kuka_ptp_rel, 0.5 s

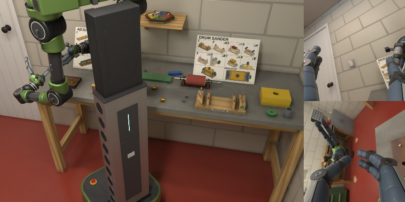R joints -9 11 82 102 -96 66, 510 84 195, 7 91 -40, 49 -38 -78, 11, tips 0 -15 145, 12 14 147, -12 14 146. L joints 25 -2 78 104 -104 -56, 507 201 237, 58 -48 66, -33 -88 -35, 126, tips 0 75 146, 12 -74 147, -12 -74 147. Torso joints 726. Base. Camera -1184 590 1102, 65 -48 -59, -60 -80 -1

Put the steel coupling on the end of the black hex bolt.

R: PTP_REL {A1 -0.06, A2 0.08, A3 -0.13, A4 -0.04, A5 0.06, A6 -0.03}
R: GRIP(11.6)
L: PTP_REL {A1 0.05, A2 0.11, A3 -0.19, A4 0.00, A5 -0.06, A6 -0.03}
L: GRIP(125.6)
SET_base({forward 2.5, left 9.0, turn_left 2.04})
